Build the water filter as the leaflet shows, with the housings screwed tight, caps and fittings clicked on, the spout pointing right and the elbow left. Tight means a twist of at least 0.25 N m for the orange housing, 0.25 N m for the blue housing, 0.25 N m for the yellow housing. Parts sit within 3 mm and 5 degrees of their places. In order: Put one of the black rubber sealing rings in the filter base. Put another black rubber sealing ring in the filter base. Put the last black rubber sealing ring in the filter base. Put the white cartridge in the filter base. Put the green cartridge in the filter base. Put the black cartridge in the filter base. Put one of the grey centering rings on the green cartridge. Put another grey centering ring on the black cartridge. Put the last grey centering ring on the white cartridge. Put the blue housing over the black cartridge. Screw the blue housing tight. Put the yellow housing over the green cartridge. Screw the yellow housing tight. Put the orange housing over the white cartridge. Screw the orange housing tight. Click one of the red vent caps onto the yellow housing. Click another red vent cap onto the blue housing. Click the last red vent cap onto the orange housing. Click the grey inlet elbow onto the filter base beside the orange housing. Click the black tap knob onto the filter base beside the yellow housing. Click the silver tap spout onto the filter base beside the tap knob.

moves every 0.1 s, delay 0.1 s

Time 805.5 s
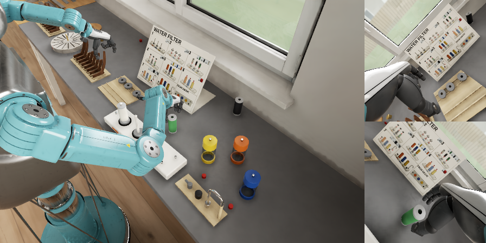C547 R489707459500600500558500582064t515507624i524587625m506587625e473654366 L409675529500600500424500435049t515498624i515410625m506456574e317615514

R500506500
R500506500
R499506500499499500500
R499506500
R500506501
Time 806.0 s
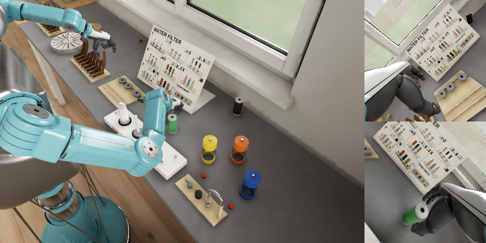C547 R489710459500600500557500582064t515507624i524587625m506587625e472655366 L409675529500600500424500435049t515498624i515410625m506456574e317615514

R500506500
R500506500
R500506500
R500505501
hold
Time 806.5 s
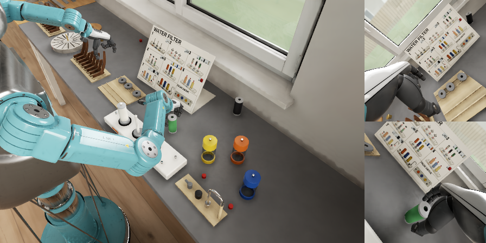C547 R489714459500600499557501582064t515507624i524587625m506587625e471656366 L409675529500600500424500435049t515498624i515410625m506456574e317615514

R500501500
hold
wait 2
Rt500506500i500495500m500494500
Rt500512500i500489500m500489500
Rt500512500i500488500m500488500
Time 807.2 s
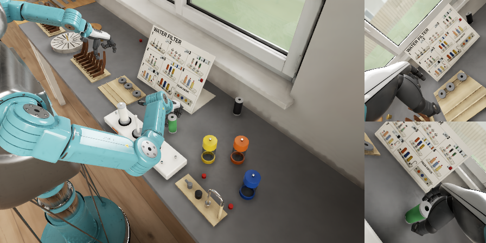C547 R489714459500600499557501582059t515510624i524584626m506583626e470656367 L409675529500600500424500435049t515498624i515410625m506456574e317615514

Rt500511500i500488500m500488500
Rt500510500i500488500m500488500
Rt500509500i500487500m500487500
Rt500500499i500498499m500499499
Rt501508498i499499499m500498498
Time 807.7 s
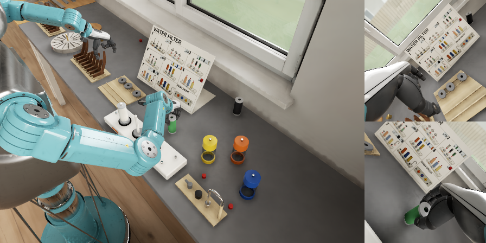C547 R489714459500600499557501582033t515521625i524568626m506569627e470656367 L409675529500600500424500435049t515498624i515410625m506456574e317615514

Rt501515496i499498498m500497497
Rt501516496i499495498m500494497
Rt501516497i499491498m500491497
hold
hold
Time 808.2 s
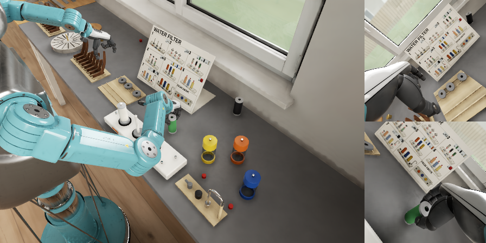C547 R489715459500600499557501582031t515523624i524569625m507569625e470656367 L409675529500600500424500435049t515498624i515410625m506456574e317615514

hold
hold
R501488500
R501476500
R500464499e512487496
R499457497
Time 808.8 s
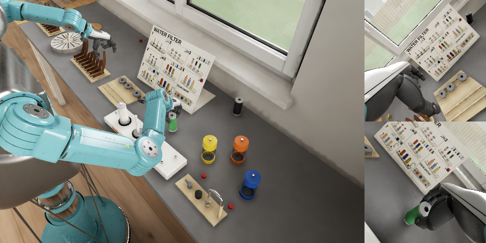C547 R489710459500600499557500582031t515522624i524568625m507569625e472655366 L409675529500600500424500435049t515498624i515410625m506456574e317615514

R498453496
R497454495
R496455495
R496454494
R493457489e511482495
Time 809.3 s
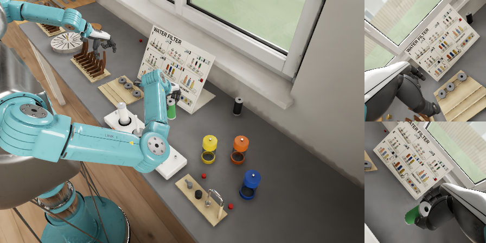C547 R488686457500600500557500582031t515522624i524568625m507569625e478647364 L409675529500600500424500435049t515498624i515410625m506456574e317615514

R490461483
R484472474
R480483466
R477494462500501501500
R476502461
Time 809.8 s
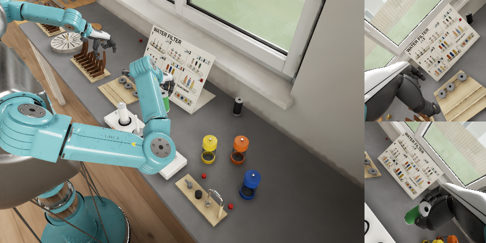C547 R481669446500600500557500582031t515522624i524568625m507569625e482642357 L409675529500600500424500435049t515498624i515410625m506456574e317615514

R479509465500500501500
R483512471
R488513480
R492512488
R496507494
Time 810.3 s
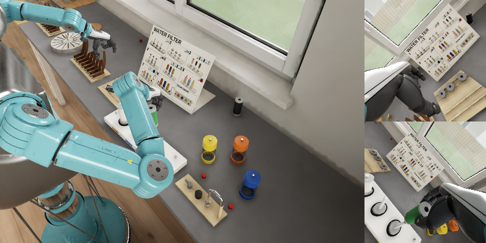C547 R471673429500600501557500582031t515522624i524568625m507569625e481644342 L409675529500600500424500435049t515498624i515410625m506456574e317615514

hold
R500500500
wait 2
R500501500
R501503500499500501500
R501505500
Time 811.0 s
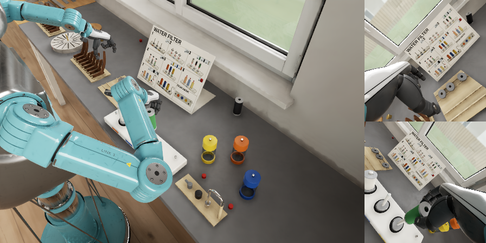C547 R470675428499600500557500582031t515522624i524568625m507569625e480645340 L409675529500600500424500435049t515498624i515410625m506456574e317615514

R501505501t502516496i498493498m499493498
R500505500
R500505500
R500506500
R500506500e501499498
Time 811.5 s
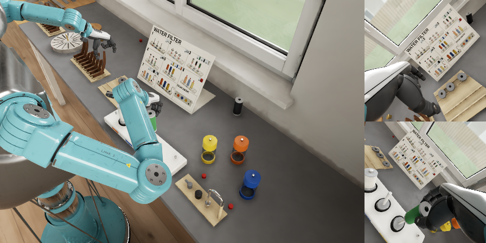C547 R470677428498600499557502582031t516523624i524569625m506569625e480646340 L409675529500600500424500435049t515498624i515410625m506456574e317615514

R500506500
R500505500
R500506500
R500506500
R500506500
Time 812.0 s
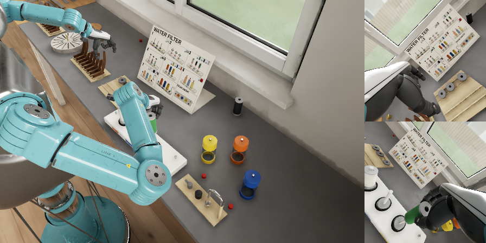C547 R470681428498600499557502582031t516523624i524569625m506569625e480646339 L409675529500600500424500435049t515498624i515410625m506456574e317615514

R500505500
R500505500
R500505500
R500506500
R500506500
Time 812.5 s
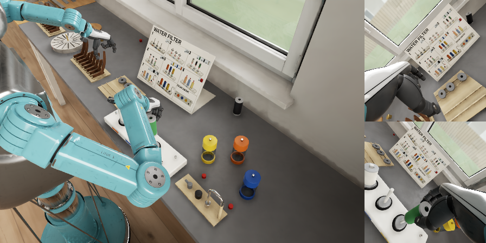C547 R470683428498600499557502582031t516523624i524569625m506569625e479647339 L409675529500600500424500435049t515498624i515410625m506456574e317615514

R500506500
R500505500t500515497
R500505500
R500505500
R500506500
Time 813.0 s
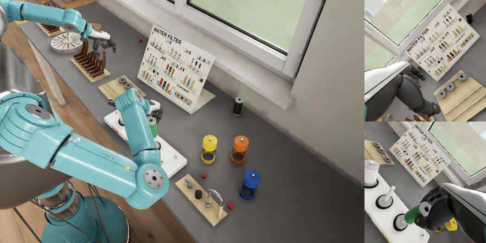C547 R470687428498600499557502582031t516523624i524569625m506569625e478649338 L409675529500600500424500435049t515498624i515410625m506456574e317615514

R500506500
R500506500
R500505500
R500505500
R500505500
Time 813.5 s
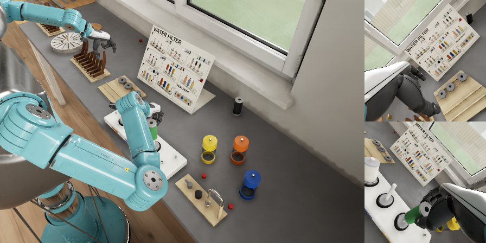C547 R470690428498600499557502582031t515522624i524569625m506569625e477650337 L409675529500600500424500435049t515498624i515410625m506456574e317615514

R500506500
R500506500
R500505500
R500505500
R500505500
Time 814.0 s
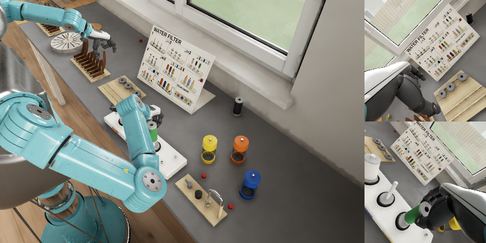C547 R470693428498600499557502582031t515522624i524569625m506569625e476651337 L409675529500600500424500435049t515498624i515410625m506456574e317615514

R500506500
R500506501
R500505501
R500505500
R500506500
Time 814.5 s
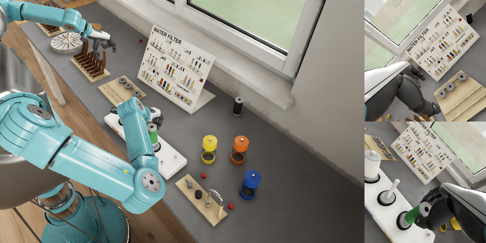C547 R470696428498600499557502582031t515522624i524568625m506569625e475652337 L409675529500600500424500435049t515498624i515410625m506456574e317615514

R500507500
R500506500
R500505500
R500505500
R501506500
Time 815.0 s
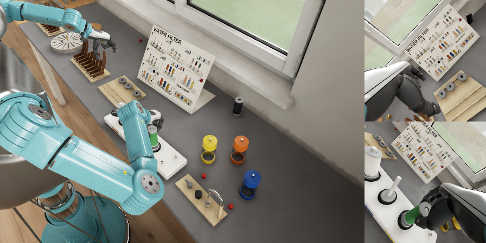C547 R470699428498600499557502582031t515522624i524568625m506569625e474653336 L409675529500600500424500435049t515498624i515410625m506456574e317615514

R501506500
R500506500
R500506500
R500505500
R500500500
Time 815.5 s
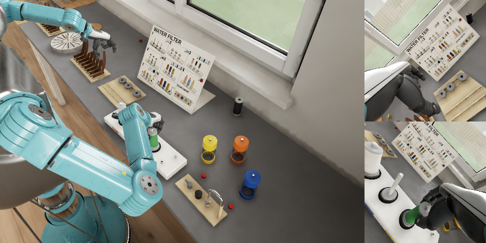C547 R470702428498600499557501582031t515522624i523568625m506569625e474654336 L409675529500600500424500435049t515498624i515410625m506456574e317615514

hold
Rt500516496
hold
hold
hold
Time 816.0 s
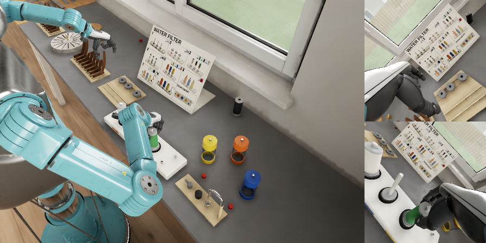C547 R470702428498600499557502582031t515522624i523568625m506569625e474654336 L409675529500600500424500435049t515498624i515410625m506456574e317615514

Rt500514497i500494499m501494498
Rt500506499i500498500m500497500
Rt500499500i500501500m499500500
Rt500499500m499501500
Rt500498500i499502500m500502500
Rt500498500i500502500m500502500
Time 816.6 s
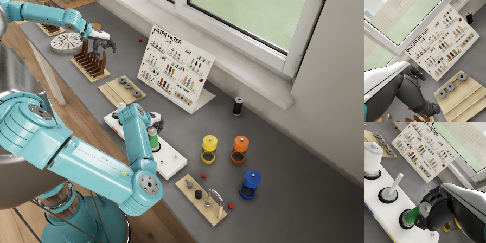C547 R470702428498600499557502582034t514520624i524569625m505570626e474654336 L409675529500600500424500435049t515498624i515410625m506456574e317615514

Rt500496500i500505500m500505500
Rt501491500i500510500m501510500
Rt501489500i500513500m501513500
Ri500510500
Rt500496500
hold
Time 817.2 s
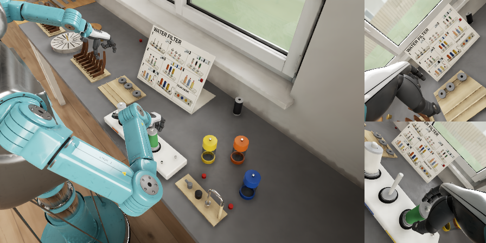C547 R470702428498600499557502582059t515509624i524583625m506584626e474654336 L409675529500600500424500435049t515498624i515410625m506456574e317615514

Ri500501500
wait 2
R500489499t500499500i500501500m500501500
R500476499
R502464499500501500500m500501500
R503458498501502501500
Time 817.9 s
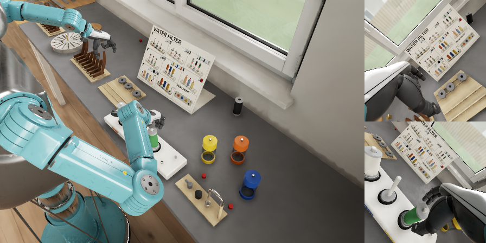C547 R470697428498600499557501582063t515507624i524586625m506586626e475653336 L409675529500600500424500435049t515498624i515410625m506456574e317615514

R509461493503506502500
R516469488504511502500
R520481484505514502500
R520490483506515502500
R520496483506516503500
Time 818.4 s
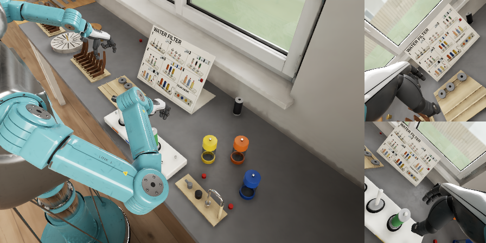C547 R476680424496600506569499573064t515507624i524586625m506586625e478646332 L409675529500600500424500435049t515498624i515410625m506456574e317615514

R520497483506516503500e498490479
R520498483506515503500
R519498483506515502500
R519498483506515502500
R520498483506516502500
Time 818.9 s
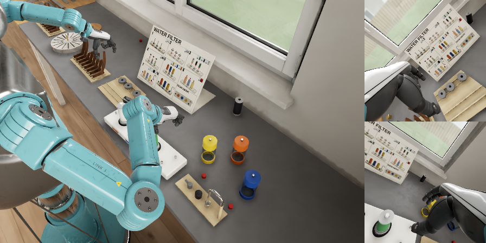C547 R487678415494598518586496550064t515507624i524586625m506586625e476642321 L409675529500600500424500435049t515498624i515410625m506456574e317615514

R520498483506516503500
R520498483506515503500
R520498483505515502500
R519498483505515502500
R519498483506516503500
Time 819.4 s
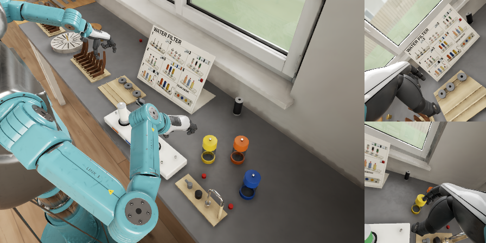C547 R498677406497595530597496523064t515507624i524586625m506586625e474637312 L409675529500600500424500435049t515498624i515410625m506456574e317615514

R519498483506516502500
R518498485505514502500
R515498487505512502500
R512498490504509501500
R508499494502506501500
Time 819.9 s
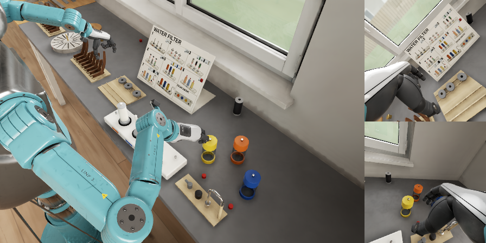C547 R507675399502592540600500497064t515507624i524586625m506586625e472633307 L409675529500600500424500435049t515498624i515410625m506456574e317615514

R504500497
R501500499500501500500
hold
R500500500
hold
B501499504
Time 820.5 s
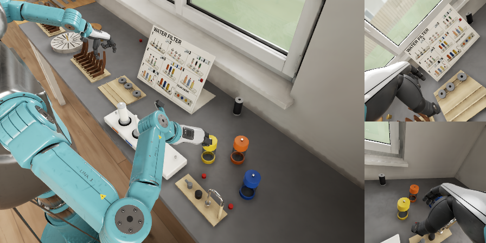C547 R509675397503591542600500491064t515507624i524586625m506586625e472632306 L409675529500600500424500435049t515498624i515410625m506456574e317615514

B505497515
B511493531
B517490546
B521488558
B524487565
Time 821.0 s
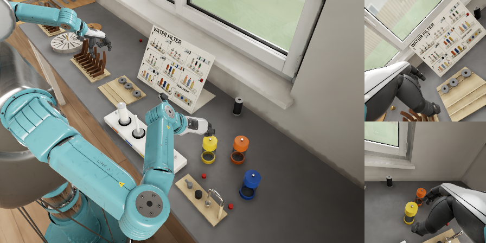C547 R512675407501591542600500498064t515507624i524586625m506586625e484632316 L403675532500600500428500431049t515498624i515410625m506456574e311615510

B525486567
B524486565
B521488559
B517490550
B513493536
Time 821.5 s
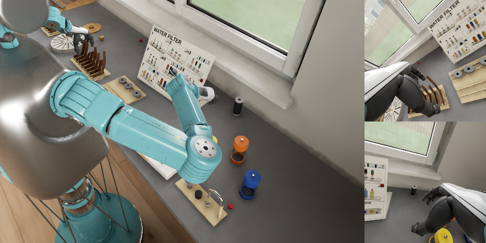C547 R518675449489591541597501524064t515507624i524586625m506586625e512632351 L379675541500600500449500414049t515498624i515410625m506456574e298615496

B507496520
hold
hold
hold
hold
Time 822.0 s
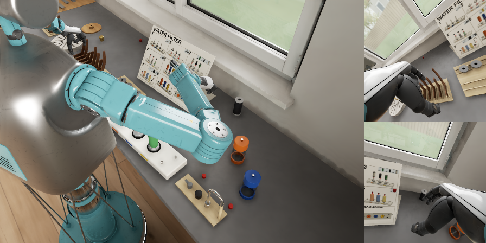C547 R517675460486591540595500531064t515507624i524586625m506586625e519632362 L372675542500600500455500410049t515498624i515410625m506456574e294615492

hold
R510506501501503500500
R521512502502507500500
R531518503504510500500
R538522504505511500500
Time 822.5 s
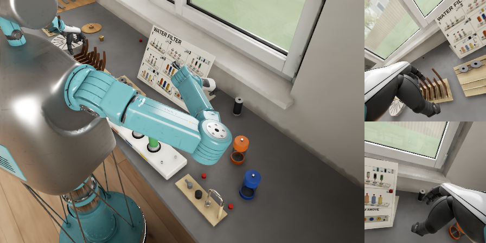C547 R520677460488590541596500529064t515507624i524586625m506586625e518633362 L372675542500600500455500411049t515498624i515410625m506456574e294615492

R541524504505512500500
R541523504504513500500
R541524504504513500500
R541524505505513500500
R541524505505513500500
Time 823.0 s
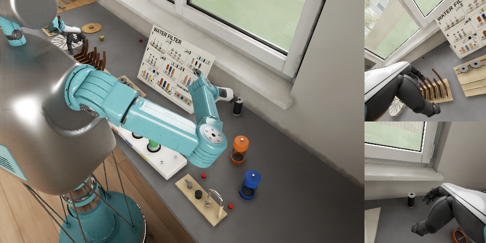C547 R543690463498587550600500506064t515507624i524586625m506586625e516641365 L372675542500600500455500411049t515498624i515410625m506456574e294615492

R541524507505513499500e493518520
R537525513504511499500
R531527519503509500500
R521525525502506500500
R511521528
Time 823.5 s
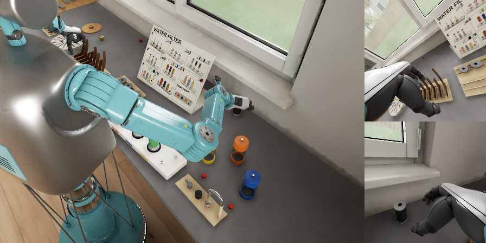C547 R563703469508583556599501485064t515507624i524586625m506586625e511651377 L372675542500600500455500410049t515498624i515410625m506456574e294615492

R505515524
R502510517
R501505509
hold
hold
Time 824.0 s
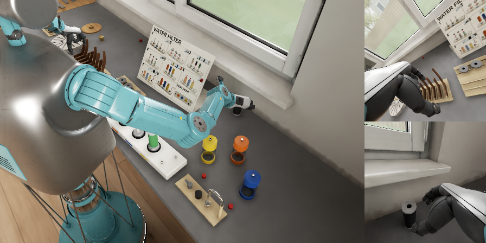C547 R566711479509582556599501483064t515507624i524586625m506586625e507655391 L372675542500600500455500411049t515498624i515410625m506456574e294615492

hold
R500500502
R501501504
R501502505
R501502505
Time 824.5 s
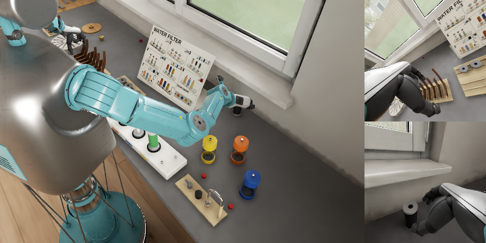C547 R567711480509582556599500483064t515507624i524586625m506586625e507655393 L372675542500600500455500411049t515498624i515410625m506456574e294615492

R500502506
R500502506
R501502505
R501502505500500499500
R501502506
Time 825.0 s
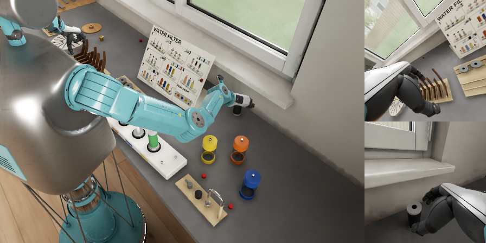C547 R567712483510582556599500483064t515507624i524586625m506586625e506655396 L372675542500600500455500411049t515498624i515410625m506456574e294615492

R501502506
R501502506
R501503505
R501502505
R501502505
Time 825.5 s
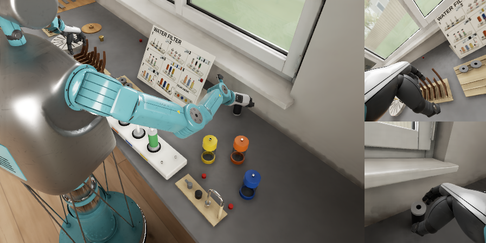C547 R568713486510582556599500483064t515507624i524586625m506586625e504655401 L372675542500600500455500411049t515498624i515410625m506456574e294615492

R500502506
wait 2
R500500500
hold
R500500501501500500500
hold
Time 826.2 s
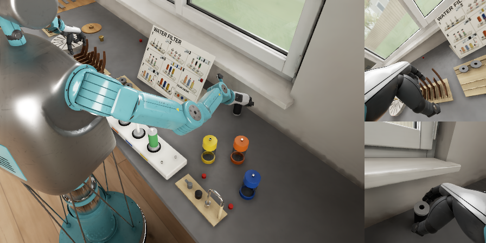C547 R568714488510582556599500483064t515507624i524586625m506586625e503655404 L372675542500600500455500411049t515498624i515410625m506456574e294615492

hold
Rt500503500i500496500m500497500
Rt500509500i500491500m500491500
Rt500512500i500488500m500488500
Rt500511500i500488500m500488500
Rt500510500i500488500m500487500
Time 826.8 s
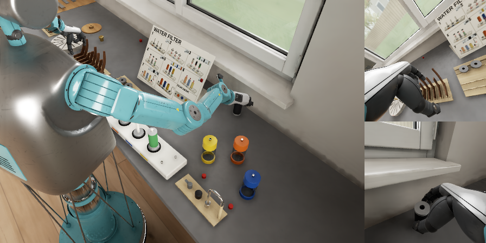C547 R568714488510582557599500483049t515514624i524578625m506578626e503655404 L372675542500600500455500411049t515498624i515410625m506456574e294615492

Rt500510500i500488500m500487500
Rt500503500m500494500
Rt501506498i499499499m500499498
Rt501513497i499498498m500497497
Rt502518496i499497498m500495497
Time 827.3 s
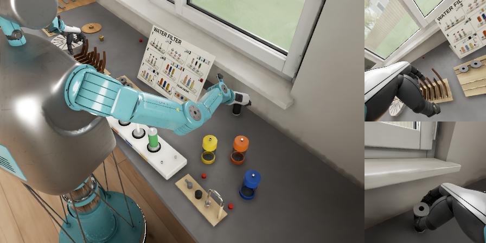C547 R568714488510582557599500483033t515519625i524567626m506568627e503655404 L372675542500600500455500411049t515498624i515410625m506456574e294615492

Rt501515497i499494499
Rt501516496i499491498m500491497
Rt501515497
hold
hold
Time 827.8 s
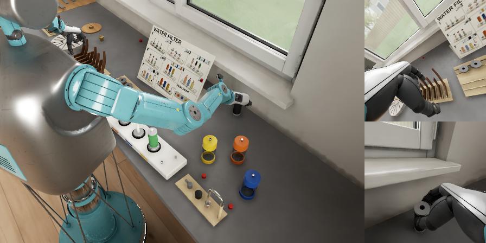C547 R568714488510582557599500483032t515522624i524569625m507569625e503655404 L372675542500600500455500411049t515498624i515410625m506456574e294615492

R496490494
R491481487
R484474479e514498459
R477471474
R472470472
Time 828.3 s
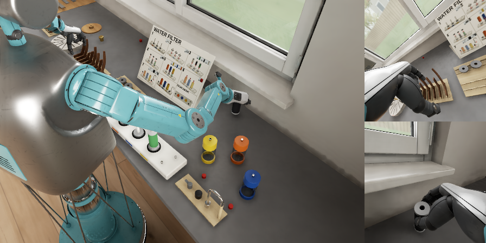C547 R565709484510582557598500483032t515521624i524568625m507569625e507655394 L372675542500600500455500411049t515498624i515410625m506456574e294615492

R470471474499497500500
R468471478499494501500
R467470482500491501500e512480467
R465469487500488501500
R463471491499485501500
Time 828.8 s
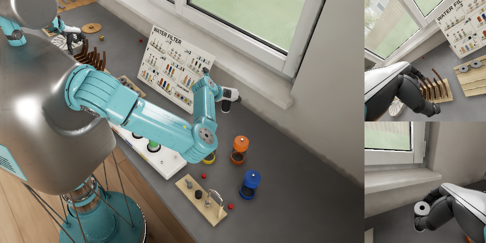C547 R548691471506582557599499490032t515521624i524568625m507569625e512649373 L372675542500600500455500411049t515498624i515410625m506456574e294615492

R461472494499483501500
R460473495500483500500
R460475497500483500500
R458479498499483501500
R457482501500483501500
